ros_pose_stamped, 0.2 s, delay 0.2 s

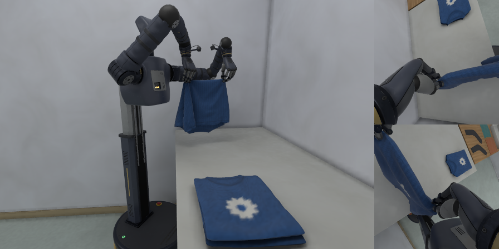R 232 150 434, -36 21 -91, 79 -46 -41, 0, tips 12 42 123, 22 51 126, 1 51 127, -13 47 122, -27 49 109. L 411 299 434, -34 23 -91, -74 53 41, 0, tips 21 -37 125, 22 -53 127, 4 -49 126, -13 -47 122, -28 -48 109. Base. Camera 805 -940 447, -46 86 -23, 88 47 -2
right_pose: {position: {x: 0.2324, y: 0.1500, z: 0.4337}, orientation: {x: -0.848, y: -0.487, z: 0.105, w: 0.182}}
right_gripper: {position: 0.0000}
right_thumb: {thumb_x: 0.0120, thumb_y: 0.0416, thumb_z: 0.1232}
right_index: {index_x: 0.0223, index_y: 0.0513, index_z: 0.1260}
right_middle: {middle_x: 0.0011, middle_y: 0.0512, middle_z: 0.1266}
right_ring: {ring_x: -0.0127, ring_y: 0.0467, ring_z: 0.1220}
right_little: {little_x: -0.0272, little_y: 0.0490, little_z: 0.1090}
left_pose: {position: {x: 0.4110, y: 0.2992, z: 0.4341}, orientation: {x: 0.450, y: -0.868, z: -0.186, w: 0.098}}
left_gripper: {position: 0.0000}
left_thumb: {thumb_x: 0.0212, thumb_y: -0.0367, thumb_z: 0.1247}
left_index: {index_x: 0.0221, index_y: -0.0534, index_z: 0.1266}
left_middle: {middle_x: 0.0044, middle_y: -0.0493, middle_z: 0.1257}
left_ring: {ring_x: -0.0125, ring_y: -0.0468, ring_z: 0.1218}
left_little: {little_x: -0.0280, little_y: -0.0484, little_z: 0.1095}
base: {forward: 0.0000, left: 0.0000, turn_left: 0.000}

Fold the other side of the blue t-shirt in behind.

right_pose: {position: {x: 0.2673, y: 0.1085, z: 0.4363}, orientation: {x: -0.855, y: -0.478, z: 0.100, w: 0.173}}
right_thumb: {thumb_x: 0.0201, thumb_y: 0.0750, thumb_z: 0.1041}
right_index: {index_x: 0.0180, index_y: 0.0275, index_z: 0.1137}
right_middle: {middle_x: 0.0052, middle_y: 0.0379, middle_z: 0.1188}
right_little: {little_x: -0.0275, little_y: 0.0494, little_z: 0.1090}
left_pose: {position: {x: 0.4486, y: 0.2537, z: 0.4364}, orientation: {x: 0.441, y: -0.875, z: -0.176, w: 0.090}}
left_thumb: {thumb_x: 0.0204, thumb_y: -0.0747, thumb_z: 0.1046}
left_index: {index_x: 0.0181, index_y: -0.0274, index_z: 0.1143}
left_middle: {middle_x: 0.0050, middle_y: -0.0389, middle_z: 0.1197}
left_ring: {ring_x: -0.0125, ring_y: -0.0475, ring_z: 0.1217}
left_little: {little_x: -0.0279, little_y: -0.0484, little_z: 0.1095}
